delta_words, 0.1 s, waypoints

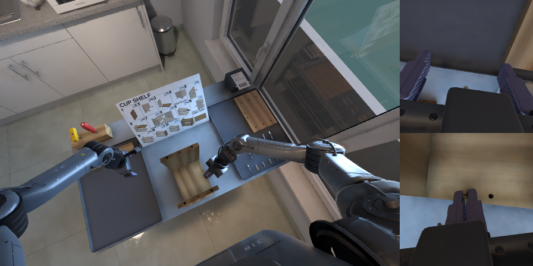R 38 926 87, -45 82 -36, -63 0 77, 6. L -352 878 130, 1 100 1, -39 0 92, 94. Base. Camera 965, 0 94 33, 100 0 0

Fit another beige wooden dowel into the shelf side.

R down 3 tipaway 0 close 3 L right 0 B500500500
